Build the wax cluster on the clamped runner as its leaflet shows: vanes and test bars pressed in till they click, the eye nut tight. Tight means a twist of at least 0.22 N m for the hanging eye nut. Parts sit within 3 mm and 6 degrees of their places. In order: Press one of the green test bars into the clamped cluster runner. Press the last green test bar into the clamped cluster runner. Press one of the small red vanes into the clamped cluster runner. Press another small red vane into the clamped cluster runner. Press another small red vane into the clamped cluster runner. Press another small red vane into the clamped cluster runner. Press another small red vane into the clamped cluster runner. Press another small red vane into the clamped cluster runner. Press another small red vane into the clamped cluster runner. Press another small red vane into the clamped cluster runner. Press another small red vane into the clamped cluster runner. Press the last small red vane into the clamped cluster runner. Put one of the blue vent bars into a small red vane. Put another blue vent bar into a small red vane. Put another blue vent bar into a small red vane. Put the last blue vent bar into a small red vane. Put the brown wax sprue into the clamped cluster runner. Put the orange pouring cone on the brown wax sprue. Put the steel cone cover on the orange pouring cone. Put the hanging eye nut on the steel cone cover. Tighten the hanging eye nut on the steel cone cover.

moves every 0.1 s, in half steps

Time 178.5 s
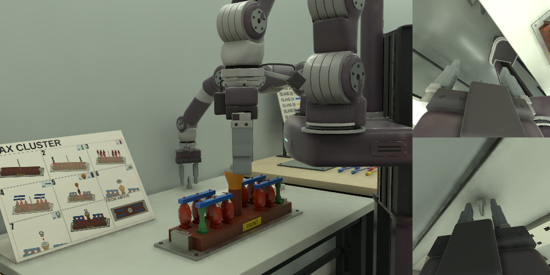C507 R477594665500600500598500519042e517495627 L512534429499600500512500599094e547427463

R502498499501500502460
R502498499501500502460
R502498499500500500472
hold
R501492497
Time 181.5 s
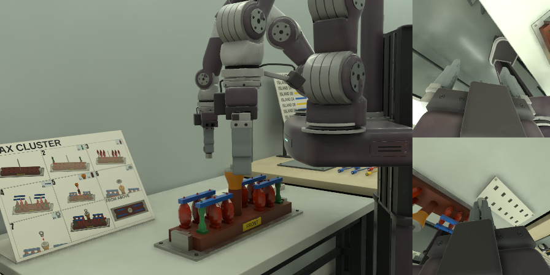C507 R498553598499600501483499599008e529435589 L512534429499600500512500599094e547427463

R518486445500464500500
R519486446498464501500
R519486446498462501500
R521486446499462498500
R521486446499464498500
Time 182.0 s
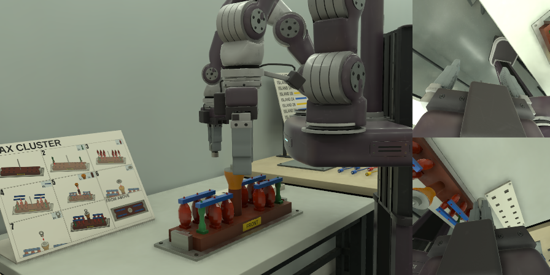C507 R503550583499600501450499587008e533431579 L512534429499600500512500599094e547427463

R519486446498464501500
R519486446498464501500
R518486445500464500500
R518488445500464500500
R519488446497464499500
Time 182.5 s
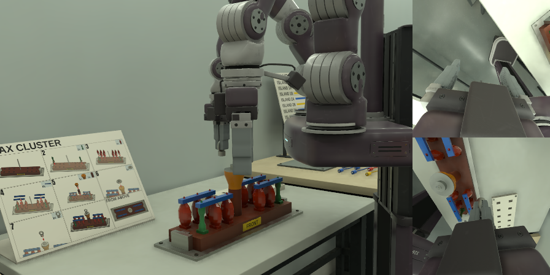C507 R508547567498600501424498564008e539428570 L512534429499600500512500599094e547427463

R519488446497464499500
R518488445497464499500
R519490446498464501500
R519490446498464501500
R519492446499464498500
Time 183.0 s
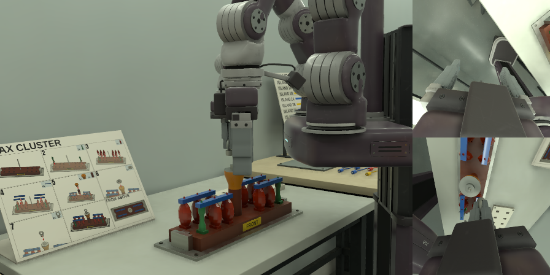C507 R513544552498600501406498534008e544426563 L512534429499600500512500599094e547427463

R517496447499464498500
R515502454497468499500
R510502473498482501500
hold
hold
